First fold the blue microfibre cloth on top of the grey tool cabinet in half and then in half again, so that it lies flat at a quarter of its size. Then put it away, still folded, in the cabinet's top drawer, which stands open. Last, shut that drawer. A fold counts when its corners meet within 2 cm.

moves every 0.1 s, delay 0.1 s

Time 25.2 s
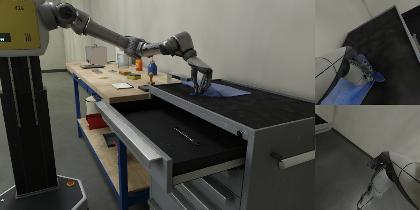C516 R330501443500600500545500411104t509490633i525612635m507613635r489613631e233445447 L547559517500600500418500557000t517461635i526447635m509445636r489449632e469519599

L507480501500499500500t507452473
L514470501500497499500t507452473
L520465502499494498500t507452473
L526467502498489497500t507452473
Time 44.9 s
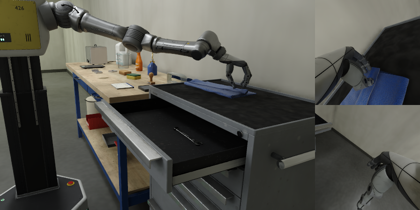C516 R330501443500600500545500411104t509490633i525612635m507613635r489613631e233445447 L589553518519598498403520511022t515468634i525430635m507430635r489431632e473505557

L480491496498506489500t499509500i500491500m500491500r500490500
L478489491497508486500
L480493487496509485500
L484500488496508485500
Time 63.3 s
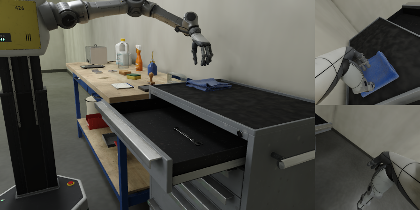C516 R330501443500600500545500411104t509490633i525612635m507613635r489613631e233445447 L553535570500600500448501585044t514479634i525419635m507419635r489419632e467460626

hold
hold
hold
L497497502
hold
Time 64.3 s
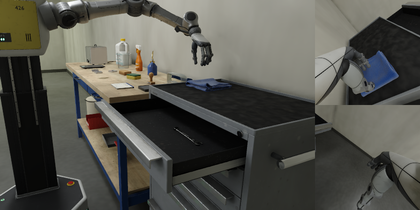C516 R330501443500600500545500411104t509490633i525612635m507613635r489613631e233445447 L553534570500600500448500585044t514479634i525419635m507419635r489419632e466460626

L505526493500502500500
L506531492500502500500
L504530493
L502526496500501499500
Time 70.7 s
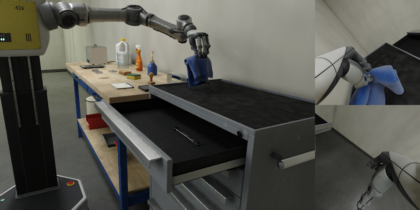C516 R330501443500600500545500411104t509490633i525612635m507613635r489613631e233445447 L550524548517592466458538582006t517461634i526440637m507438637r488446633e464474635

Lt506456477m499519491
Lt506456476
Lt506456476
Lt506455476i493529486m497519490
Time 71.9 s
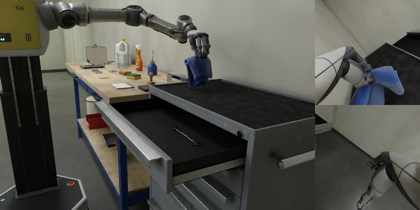C516 R330501443500600500545500411104t509490633i525612635m507613635r489613631e233445447 L550524548517592466459538583006t516462635i526441637m507439638r488447633e464474635

Lt507454475
Lt507454475
Lt507454475
Lt507454475
Lt507454475
Lt507454475
Lt507454475
L494499497t507454475
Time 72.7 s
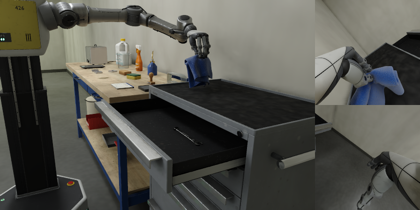C516 R330501443500600500545500411104t509490633i525612635m507613635r489613631e233445447 L550524548517592466459538583006t516462634i526441637m507439638r488447633e464474635

L486500488499499500500t507454475
L477500478t507454475
L469501470498500499500t507454475
L464501466t507454475
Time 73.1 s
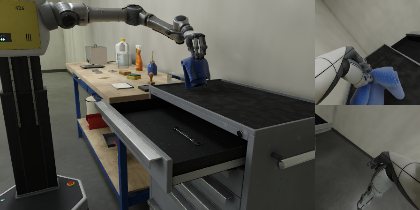C516 R330501443500600500545500411104t509490633i525612635m507613635r489613631e233445447 L544525541517592465458539582006t516462634i526441637m507439638r488447633e463473636

L463502464498500499500t507454475
L462502464498500499500t507454475
L462501464497500499500t507454475
L462501464t507454475
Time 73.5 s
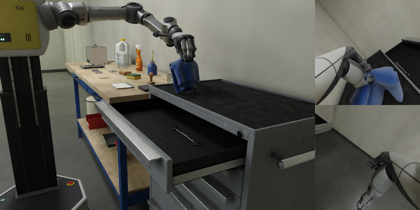C516 R330501443500600500545500411104t509490633i525612635m507613635r489613631e233445446 L529527524519591463459542581006t517462634i526441637m507439638r488447633e464470634

L463501463498501499500t507454475
L463502463498501498500t507454475
L462502463497500499500t507454475e510494478
L462502464497500499500t507454475e511497475
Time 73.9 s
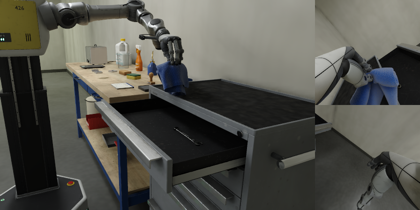C516 R330501443500600500545500411104t509490633i525612635m507613635r489613631e233445446 L514528508520590460460545580005t517461634i526441637m507439638r488447633e467468628

L463502465t507454475e511506477
L463507466498500499500t507454475e511522478
L465519471498500499500t506454475e511534480
L470530478t506454475
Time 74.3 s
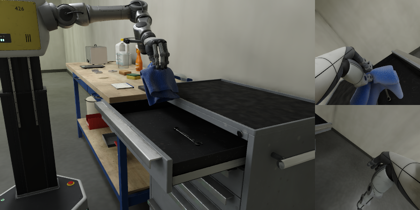C516 R330501443500600500545500411104t509490633i525612635m507613635r489613631e233445447 L498533491522588458460547579005t517461634i526440637m507439638r488447633e473474616

L477539486t506454475
L482547496t506455475
L483548505t506454475
L483545513501500501500t506454475
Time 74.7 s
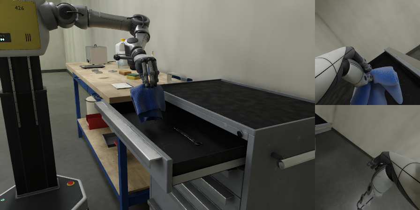C516 R330501443500600500545500411104t509490633i525612635m507613635r489613631e233445447 L491550487522588457461548579005t517461634i526440637m507439638r488447633e474489612

L482541523503500502500t506454475e492522510
L482536530505500502500t506454475e493509514
L482532534506500503500t507454475m498520490e493504516
L483529534508500504500t507454475e496496513
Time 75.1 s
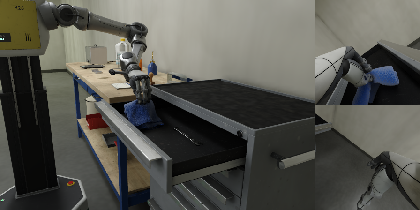C516 R330501443500600500545500411104t509490633i525612635m507613635r489613631e233445447 L483567497520590462460543581005t517461635i526440637m507439638r488447633e470500617

L485525532512500505500t507454475e502484505
L487520528514500507500t507454475e507475495
L489515523514500507500t507453474e508475491
L490511519513500506500t507453474
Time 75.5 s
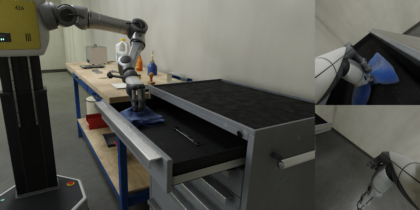C516 R330501443500600500545500411104t509490633i525612635m507613635r489613631e233445446 L477578510511597477457525587005t516462635i525441637m506441637r488448632e470495620

L492509516510500505500t507453474
L494506512507500503500t507452474
Lt507452474
L499500502502500500500t507452474
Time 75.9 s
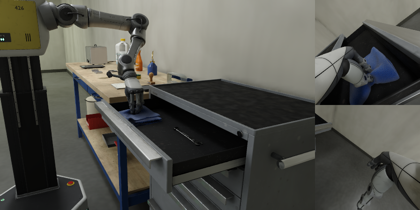C516 R330501443500600500545500411104t509490633i525612635m507613635r489613631e233445446 L473582516505599490456511589005t516463635i525442637m506441637r488448632e472489618

Lt507452474m500518490
Lt507452474
L499499501t507452474
Lt507452474
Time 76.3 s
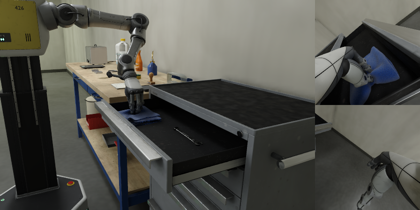C516 R330501443500600500545500411104t509490633i525612635m507613635r489613631e233445446 L474582516505599491456511589004t516463635i525442637m503442637r488448632e472488618

Lt507452474
L500499501t507452474
Lt507452474
Lt507452474
Lt507452474
Lt507452474
L499503500505500503500t507452474
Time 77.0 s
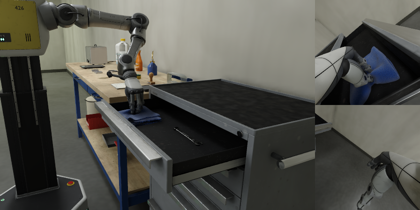C516 R330501443500600500545500411104t509490633i525612635m507613635r489613631e233445446 L474582517505599491456511589004t516463635i525442637m503442637r488448632e472488618

L500508499509499505500t507452474
L500507499508499504500t507452474
L499502500t507452475i493528486
Lt505462483i496520491m503510494r500494501
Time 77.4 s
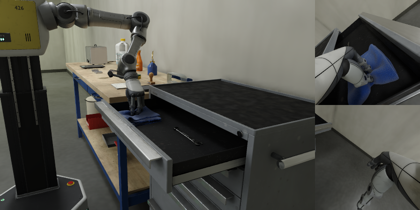C516 R330501443500600500545500411104t509490633i525612635m507613635r489613631e233445446 L474584516500600500455500589004t516463635i525443636m503443636r488449632e474486613

L499501502t500490495i499495499m502493498r500480502
Lt498513498i500478499m502476500r500470500
Lt497520499i501477500m501479500
Lt496523500i501476498m502479500r501484498
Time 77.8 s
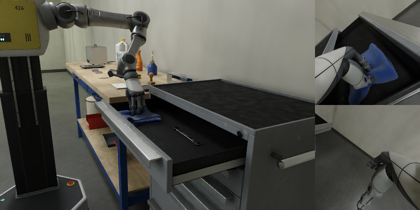C516 R330501443500600500545500411104t509490633i525612635m507613635r489613631e233445446 L474584517500600500455500589021t516467634i524431636m505430635r488427632e474486613

Lt497518499i500482498m502484499r501488498
Lt499506499i500487497m502487498
Lt500498500m501491499r500498500
Lt501495501i500498500m501496500r499503501
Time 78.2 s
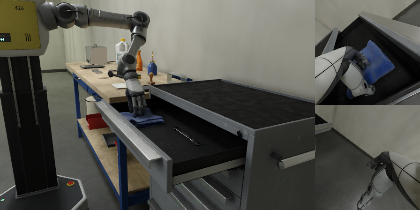C516 R330501443500600500545500411104t509490633i525612635m507613635r489613631e233445446 L474584517500600500455500589061t512487633i525410633m507411634r489412630e474486613

Li500501501m500499501
Li500503501m500501501r499503500
Li500504501m500502502r500502500
Li500505501m500503502r500502500
Li500505501m500504501
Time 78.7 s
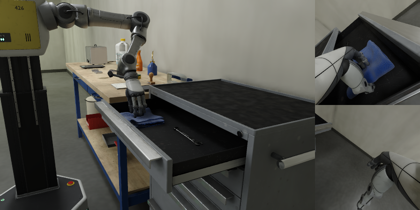C516 R330501443500600500545500411104t509490633i525612635m507613635r489613631e233445446 L474584516500600500455500589056t513482634i525410634m507411634r488415631e474486613

L499500501i500505501m499504501
Li500505501m499503500
Li499505500m499503500r500499500
Lr500499500
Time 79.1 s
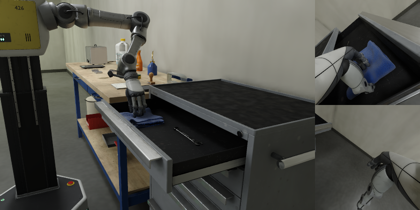C516 R330501443500600500545500411104t509490633i525612635m507613635r489613631e233445446 L474584516500600500455500589052t513482634i525415636m507415636r488417631e474486613

Lm500502500
hold
Li500502500
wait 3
L500490501i500501500
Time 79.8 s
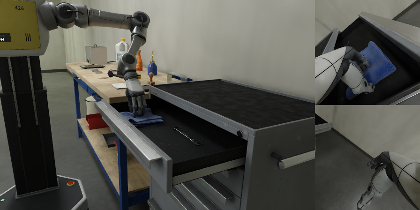C516 R330501443500600500545500411104t509490633i525612635m507613635r489613631e233445446 L474584516500600500455500589049t513482634i525417635m506417636r488416631e474486613

L502482503500500499500
L509482506497501495500m500499500
L516486510495501491500i500499500
L520491513494501489500i500498500
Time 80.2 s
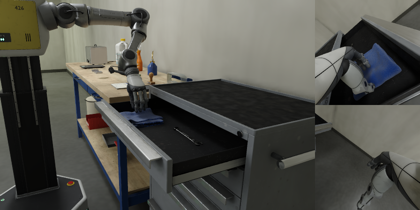C516 R330501443500600500545500411104t509490633i525612635m507613635r489613631e233445446 L477578518505600497455504589049t513482634i525418635m506417636r488416631e473482615

L519495512494501489500
L516497511495501491500
L513498508496501493500
L507499505
